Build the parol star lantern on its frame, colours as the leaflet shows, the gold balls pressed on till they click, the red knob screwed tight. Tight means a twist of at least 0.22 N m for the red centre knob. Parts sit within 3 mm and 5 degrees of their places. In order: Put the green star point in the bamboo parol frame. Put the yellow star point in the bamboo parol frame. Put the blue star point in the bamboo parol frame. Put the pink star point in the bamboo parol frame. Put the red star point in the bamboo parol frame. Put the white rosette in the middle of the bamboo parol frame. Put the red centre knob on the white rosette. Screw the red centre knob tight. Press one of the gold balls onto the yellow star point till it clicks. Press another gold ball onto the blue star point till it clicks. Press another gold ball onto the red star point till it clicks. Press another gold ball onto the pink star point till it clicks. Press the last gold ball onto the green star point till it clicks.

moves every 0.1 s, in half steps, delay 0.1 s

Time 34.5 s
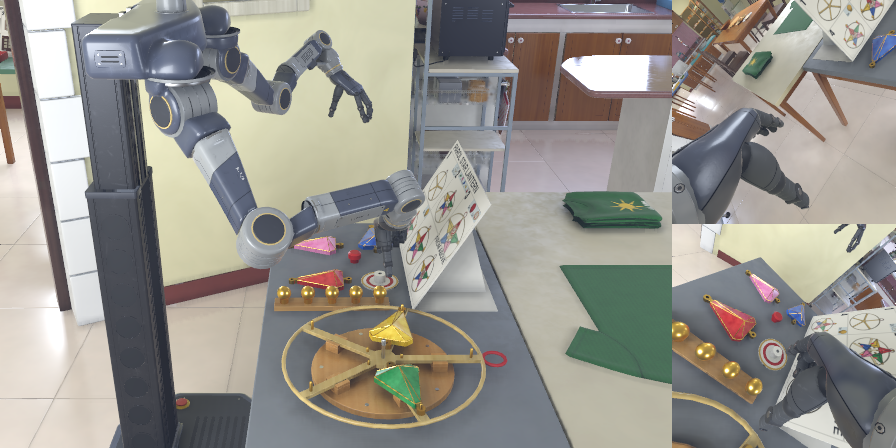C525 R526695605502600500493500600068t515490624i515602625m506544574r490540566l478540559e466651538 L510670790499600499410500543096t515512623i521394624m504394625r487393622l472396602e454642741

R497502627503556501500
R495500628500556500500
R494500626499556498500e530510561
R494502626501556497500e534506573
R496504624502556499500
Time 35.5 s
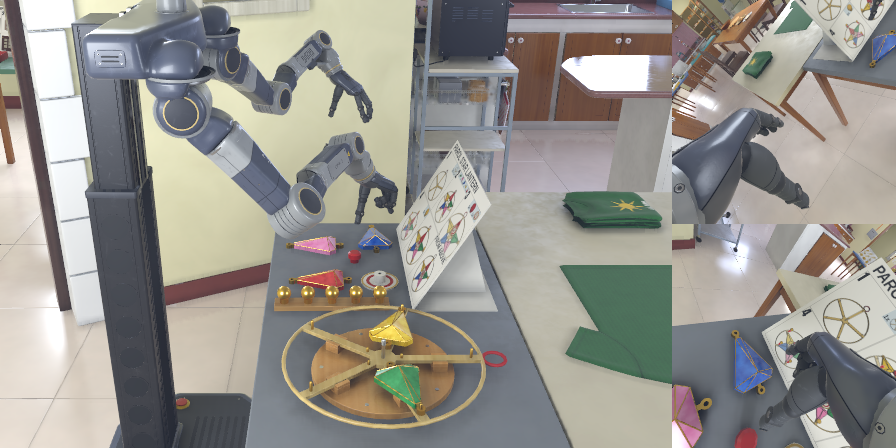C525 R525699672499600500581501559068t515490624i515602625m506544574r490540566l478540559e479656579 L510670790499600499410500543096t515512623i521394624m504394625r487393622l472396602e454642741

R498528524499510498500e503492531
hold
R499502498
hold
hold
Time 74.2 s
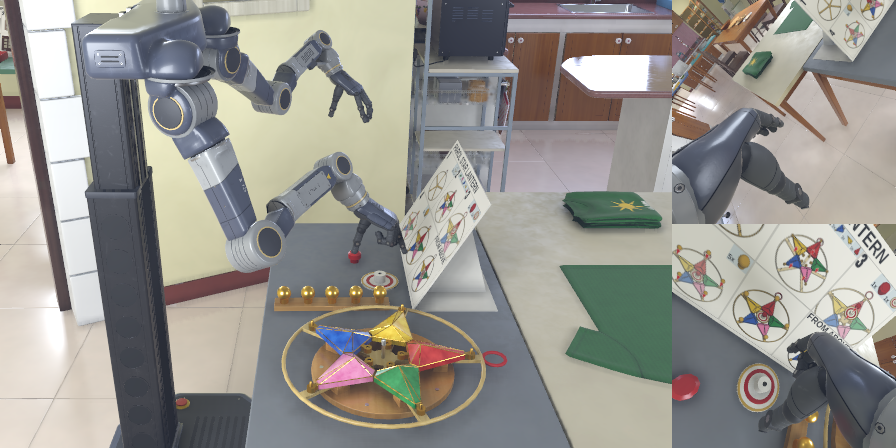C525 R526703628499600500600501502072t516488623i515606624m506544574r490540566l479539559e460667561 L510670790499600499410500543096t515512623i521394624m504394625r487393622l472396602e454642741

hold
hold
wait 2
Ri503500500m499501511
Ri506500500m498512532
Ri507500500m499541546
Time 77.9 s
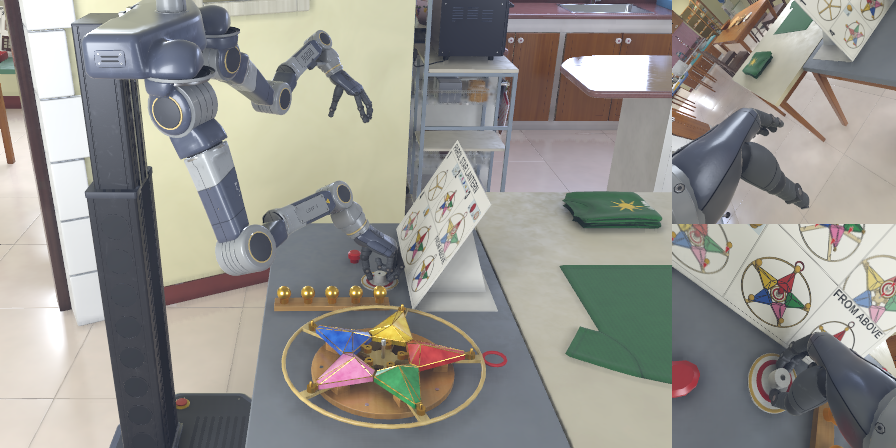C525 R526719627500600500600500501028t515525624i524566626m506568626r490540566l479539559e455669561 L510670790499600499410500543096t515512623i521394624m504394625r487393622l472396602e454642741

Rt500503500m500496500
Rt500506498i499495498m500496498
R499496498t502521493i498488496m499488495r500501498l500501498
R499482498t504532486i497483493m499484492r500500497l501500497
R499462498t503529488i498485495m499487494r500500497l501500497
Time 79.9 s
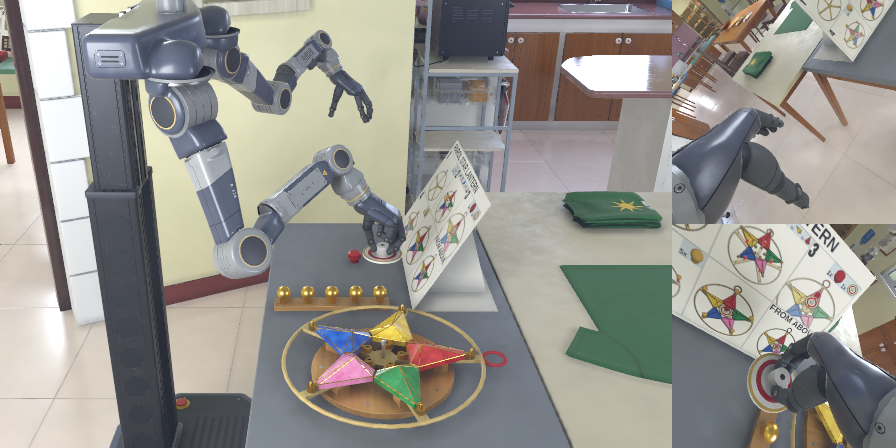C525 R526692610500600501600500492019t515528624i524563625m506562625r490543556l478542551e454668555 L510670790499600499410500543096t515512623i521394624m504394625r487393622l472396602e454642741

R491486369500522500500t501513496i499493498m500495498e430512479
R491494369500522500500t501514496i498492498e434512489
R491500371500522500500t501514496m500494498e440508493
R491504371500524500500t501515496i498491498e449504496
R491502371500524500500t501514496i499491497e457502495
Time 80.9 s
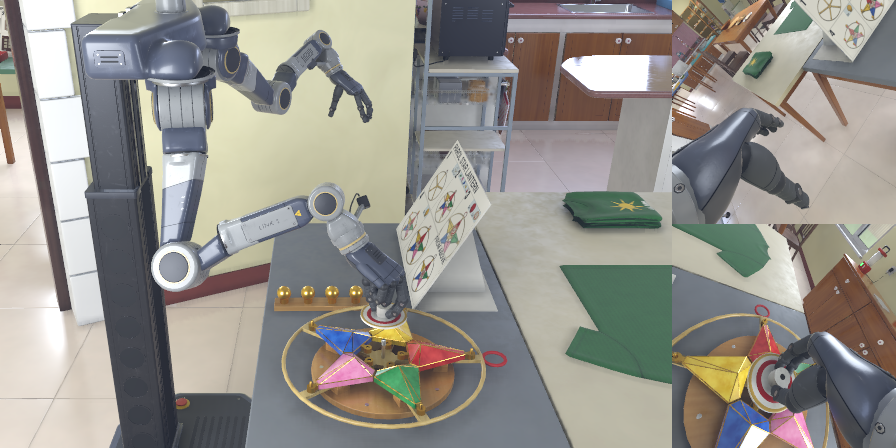C525 R522691541501600503588500453019t515529624i524563625m506562625r490543556l478542551e426670547 L510670789499600499410500543096t515512623i521394624m504394625r487393622l472396602e454641741

R498534484
R497522499t501508498i499494498m500498499
R498512501
R497506499
Rt501509498m500497499
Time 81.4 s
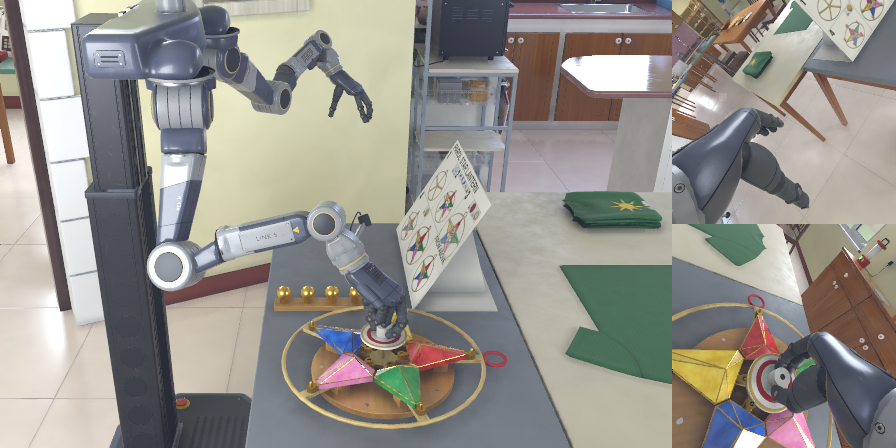C525 R522698538501600503588500452019t515529624i524563625m506562625r490543556l478542551e424671550 L510670790499600499410500543096t515512623i521394624m504394625r487393622l472396602e454641741

R498500501500502500500t501510497
Rt501511497i498493498m500496498
hold
Rt501512497
R498500501497500499500t501513497i499492498m500496499
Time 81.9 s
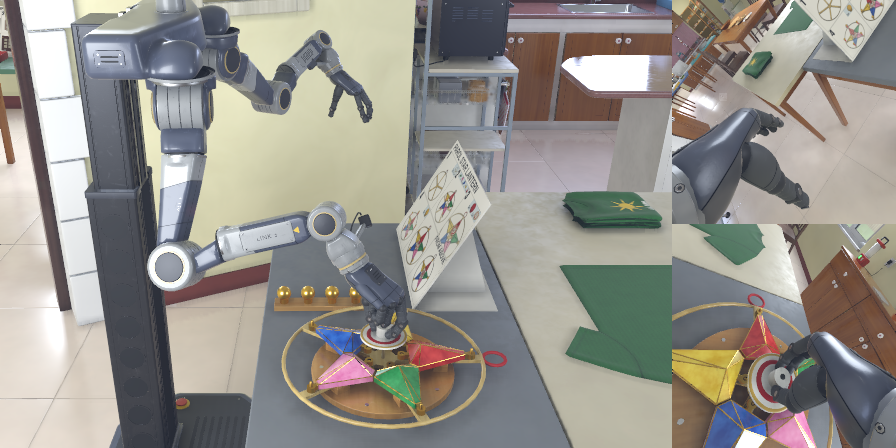C525 R522698538501600503587500451019t515529624i523563625m506562625r490543556l478542551e424672550 L510670789499600499410500543096t515512623i521394624m504394625r487393622l472396602e454641741

R501502502496500500500t501513496
R501508502496500501500i499491497m500495498
R498514501t501512497
R497514499t501511497m500495498
R497512497i499492498m500496499
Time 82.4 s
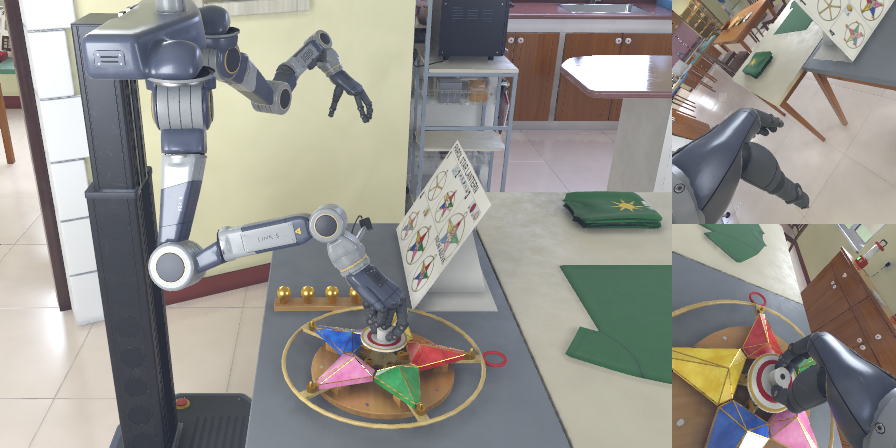C525 R522700539500600500587500451019t515529624i524563625m506562625r490543556l478542551e424672551 L510670789499600499410500543096t515512623i521394624m504394625r487393622l472396602e454641741

R497508499t501513497
hold
hold
Rt501510497
R497502499t501508498i498493498m500497499
R499512498i498494498
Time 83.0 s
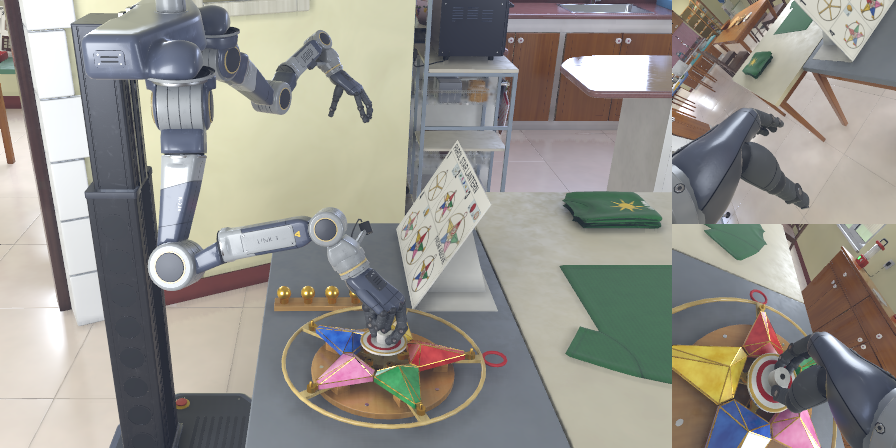C525 R522702539501600500587500451019t515529624i524563626m506562625r490543556l478542551e423672553 L510670789499600499410500543096t515512623i521394624m504394625r487393622l472396602e454641741

R499522498t501508498i499494498m500498499
R497524497
R497522497
R499516496e496500501
R497512499t501507498i499495499e497500497
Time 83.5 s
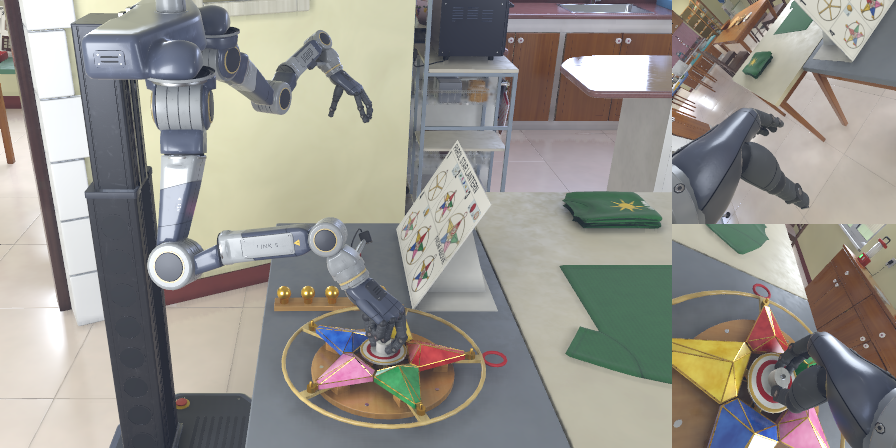C525 R522707539500600500587500451019t515529624i524563625m506562625r490543556l478542551e422673555 L510670790499600499410500543096t515512623i521394624m504394625r487393622l472396602e454641741

R497504499t500502500i500498500m500499500e499500498
Rt500499500i500501500m500501500
Rt500498500i500502500m500502500
Rt500497500i500504500m500504500
Rt500496500i500504500m500505500
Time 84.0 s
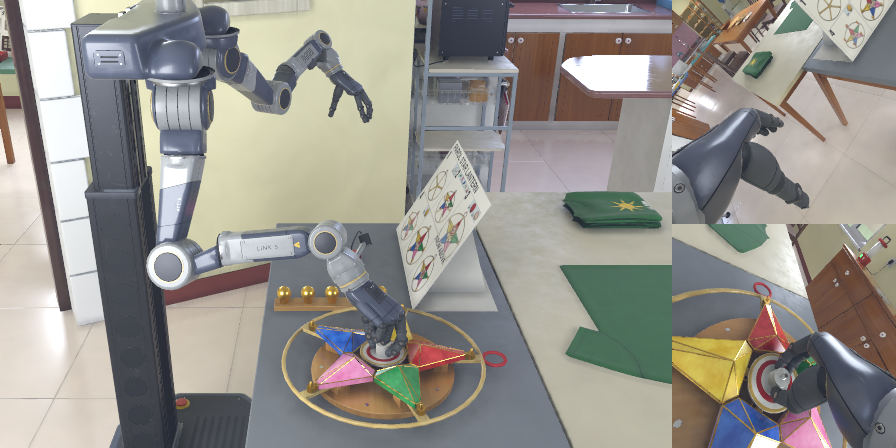C525 R522708539501600500587500451023t515526624i524565626m506564625r490543556l478542551e422673555 L510670790499600499410500543096t515512623i521394624m504394625r487393622l472396602e454641741

Rt500489500i500512500m500513500r500498504l500499504
Rt500487500i500514500m500515500r500499503l500499503
Rr500498506l501498506
Rr500499504l500499503
Rr500500504l500500503
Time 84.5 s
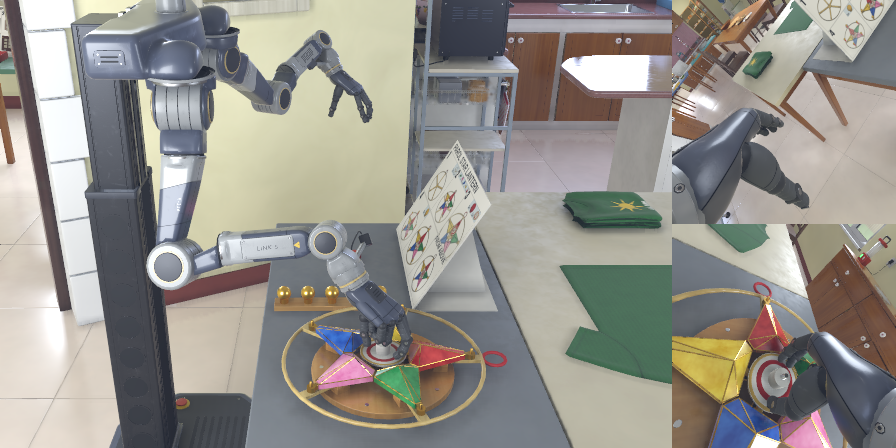C525 R522708539501600500587500451053t514513624i524580626m506581625r490541561l478540556e422673555 L510670790499600499410500543096t515512623i521394624m504394625r487393622l472396602e454641741

Rr500500502l500500502
R497486499r500500502
R497462499r500500502l501500501
R498446518500490500500r500500502l501500501
R500440551500476500500r500499501
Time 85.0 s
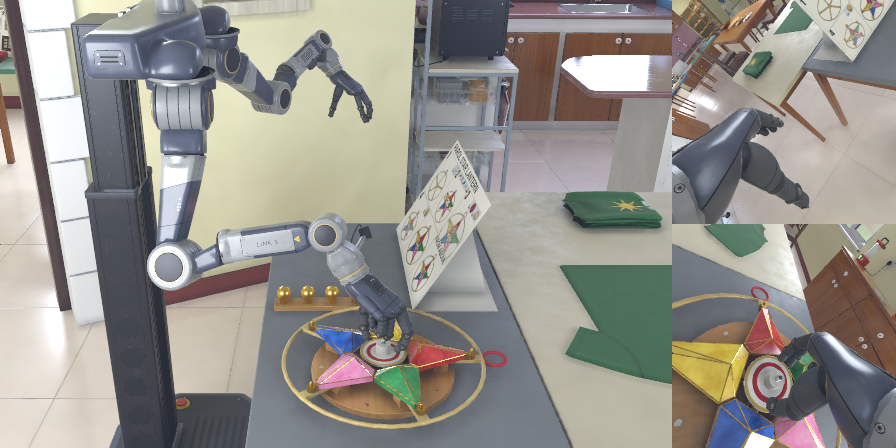C525 R522703539501600500588499452055t514512624i524581626m506581625r490541565l478540558e422673554 L510670789499600499410500543096t515512623i521394624m504394625r487393622l472396602e454641741

R502454583500462500500r500499501e510492477
R502478606500448500500e508494482
R502496619500440500500e511494485
R503502621502440499500e519492482
R501504620502440499500
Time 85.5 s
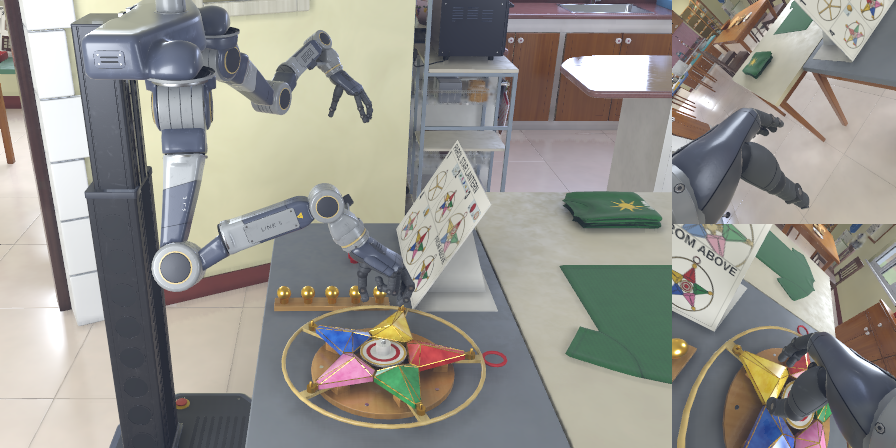C525 R523695565501600500600499494055t514512624i524581626m506581625r490540566l479540559e425671549 L510670790499600499410500543096t515512623i521394624m504394625r487393622l472396602e454642741

R494504620501438502500
R490502621501438502500
R489498622502438499500
R488498620502438499500e569476480
R486500616502436499500e580472485
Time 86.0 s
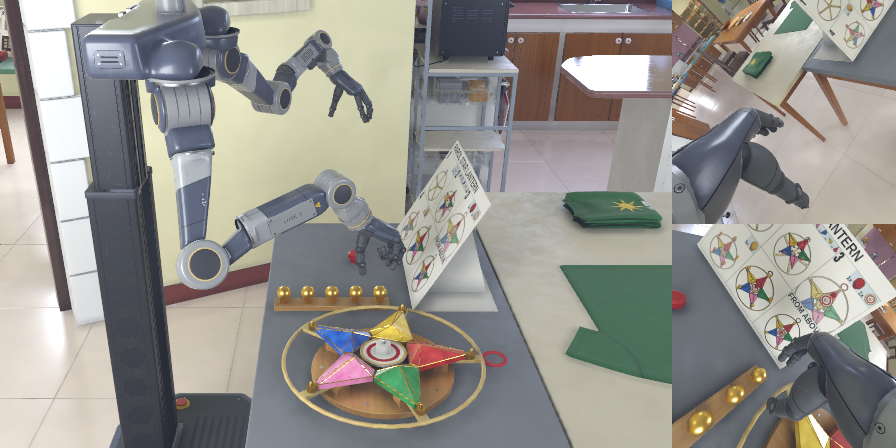C525 R522696599500600500586500550055t514512624i524581626m506581625r490540566l479540559e436668544 L510670790499600499410500543096t515512623i521394624m504394625r487393622l472396602e454642741

R481500614502434499500e587470497
R476498616502434499500e592470510
R474496617502434499500e595466524
R473496615502432499500
R475504608503436501500
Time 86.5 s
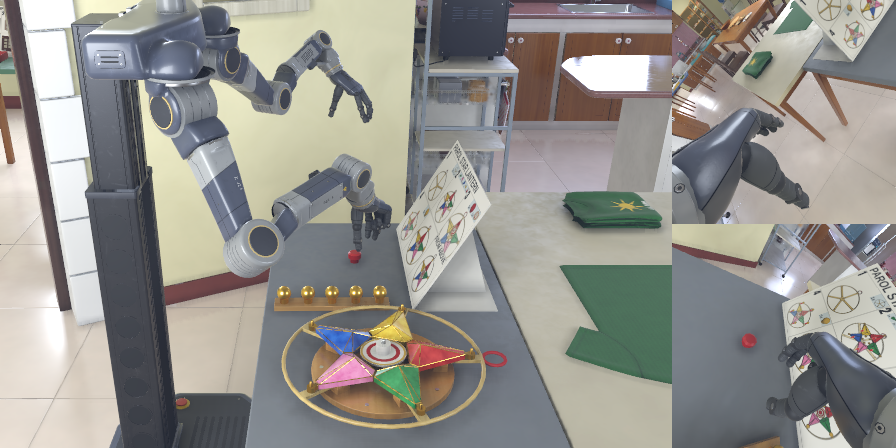C525 R516696631500600499540501592055t514512624i524581626m506581625r490540566l479540559e461659544 L510670790499600499410500543096t515512623i521394624m504394625r487393622l472396602e454642741

R476514599503442501500
R480522578502454499500
R487526550502472499500
R495520526502488499500
hold
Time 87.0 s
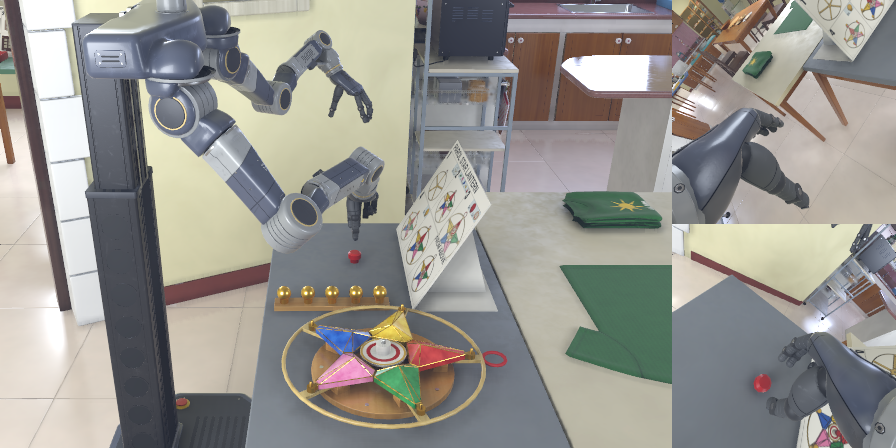C525 R511701653499600499499501600055t514512624i524581626m506581625r490540566l479540559e477653559 L510670790499600499410500543096t515512623i521394624m504394625r487393622l472396602e454642741

R497502499502500499500
hold
hold
R499520498
R500542500
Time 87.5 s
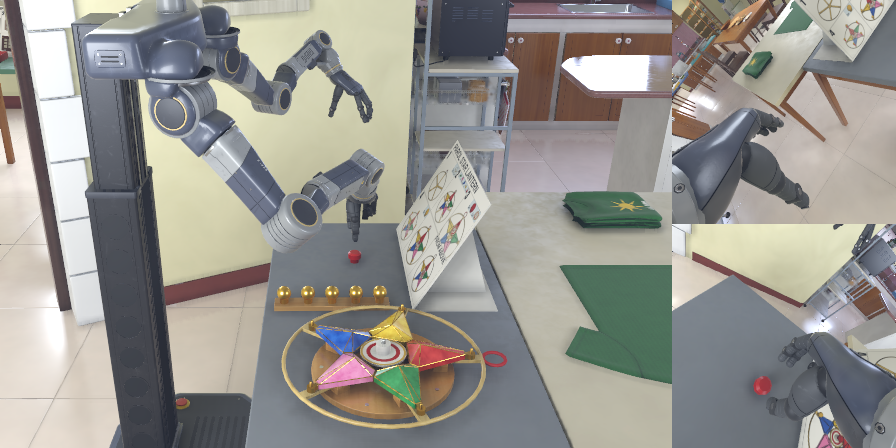C525 R511702653500600500498500600055t514512624i524581626m506581625r490540566l479540559e477654560 L510670790499600499410500543096t515512623i521394624m504394625r487393622l472396602e454642741

R498556501e493510509
R497556499
R497544499
R497530499
R499516498
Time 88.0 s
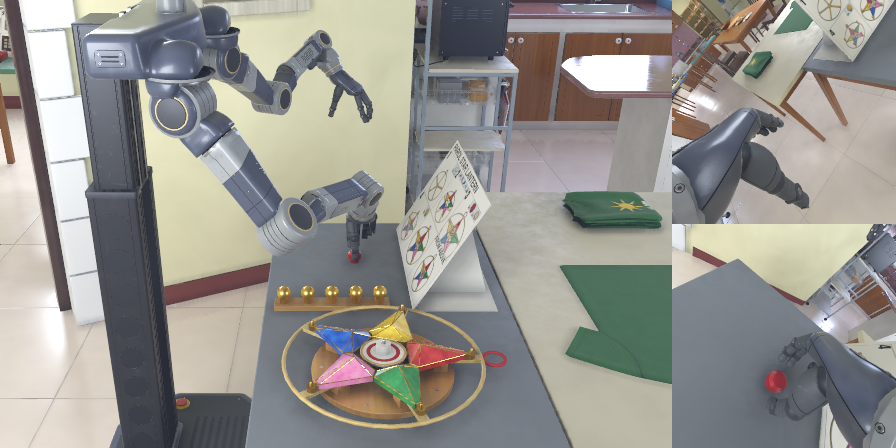C525 R511716654500600500498500600055t514512624i524581626m506581625r490540566l479540559e475657562 L510670790499600499410500543096t515512623i521394624m504394625r487393622l472396602e454642741

R499510498t501505500i499496500m500496500
Rt501512500i499488500m500488500
R499502498t500512500i500487500m500488500
Rt500511500i500488500m500488500
Rt500508500m500495500
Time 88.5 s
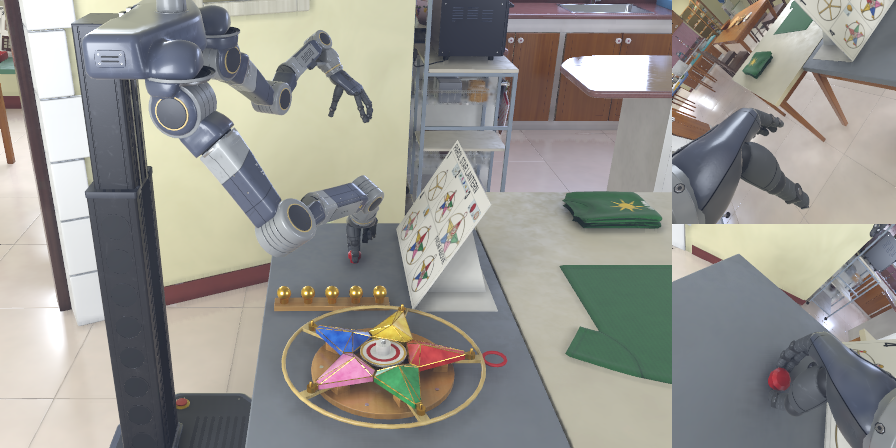C525 R512718654500600500498500600032t515523624i524569626m506570625r490540566l479540559e474658563 L510670790499600499410500543096t515512623i521394624m504394625r487393622l472396602e454642741

Rt500499500i500498500m500499500
Rt501515496i499491497m500493497r500500498l500500499
Rt503530488i498484494m500486493r500500497l500500497
R497496499t504535486i497482494m499484493r500500497
R497480499i497481494m499483494r500500497l501501498
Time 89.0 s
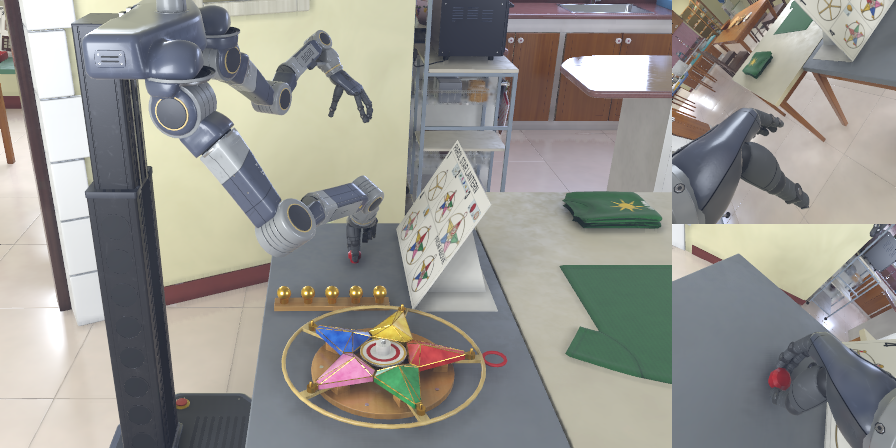C525 R512718654500600500498500600025t515526624i524565625m506566625r490540564l479540557e474658563 L510670790499600499410500543096t515512623i521394624m504394625r487393622l472396602e454642741

R500460500r500500497l501501498
R499442498t503531489i497481494m500484494r500500497l501501498
R499434496t502526491i497485495m501486494r500500497l500500498
R499444496t502521494i498487496m501489496r500500497l500500498e518480491
R497462497t501516496i499490497m501491497l500500498
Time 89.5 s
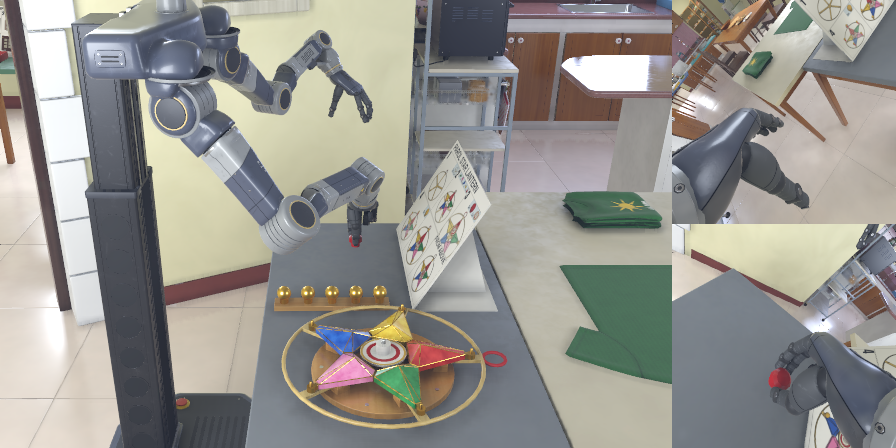C525 R512705654500600500498500600025t515526624i524565626m506566626r490540560l479541554e476655561 L510670790499600499410500543096t515512623i521394624m504394625r487393622l472396602e454642741

R497480497t501513497i498492498m500493498r500501498l500501498
Rt501511498i498493498m500495498
Rt501511498i498494499l500501499
Rt501516496i499492498m500493497r499501499
R499496496t502518495i498491497m500492497
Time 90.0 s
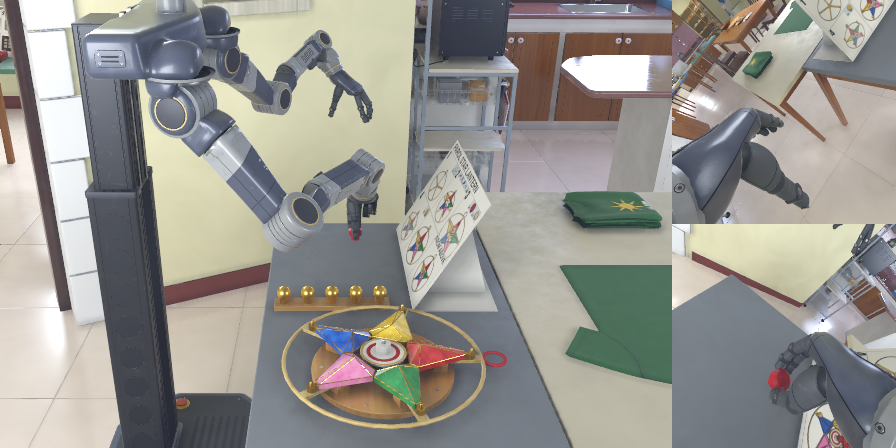C525 R512702654500600500498500600026t515525625i524565626m506566625r490541557l478542551e478653560 L510670790499600499410500543096t515512623i521394624m504394625r487393622l472396602e454642741

R501482480500498500500r500501499
R504466460500496500500r500502499
R505452430500492500500t502520494i498489497m500491496
R508448403500490500500t502522493i498488496m500490496e484484440
R510462385500488500500e474486433
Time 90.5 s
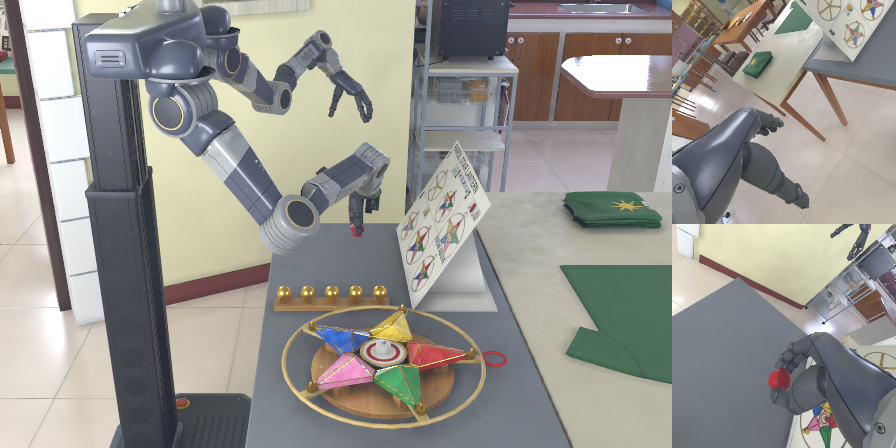C525 R513694642500600500494500600025t515525624i524565626m506566625r490543556l478542551e477652554 L510670790499600499410500543096t515512623i521394624m504394625r487393622l472396602e454642741

R507480378500486500500t502523493i498487496m500489496e467492436
R507492378501484502500e463494443
R509498377501484502500t502524492e464490451
R507500378498484501500t502523493e467488457
R504502376498484501500e470488460
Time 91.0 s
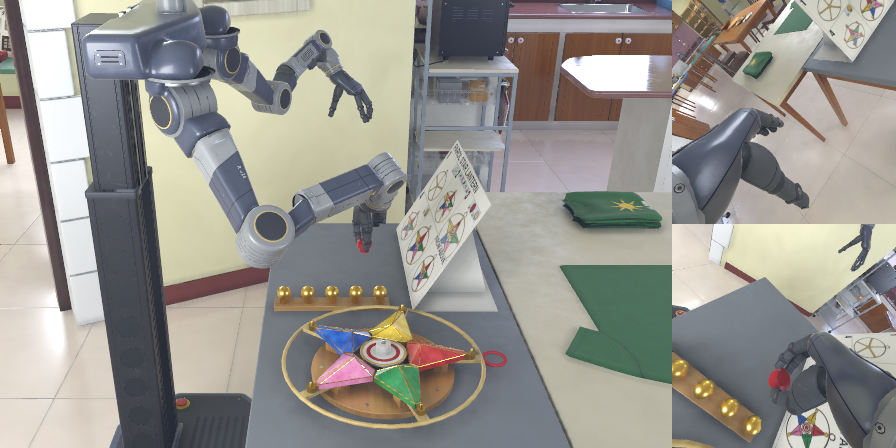C525 R516690610500600501481499598025t515526624i524565625m505566625r490543556l478542551e467650537 L510670790499600499410500543096t515512623i521394624m504394625r487393622l472396602e454642741

R508502375500484500500t501522493e475484462
R511502372500484500500e483478466
R512502369498484501500e491472469
R511500372499486503500t502521494i498488497m501490496e496470472
R509498372500486500500e502468476
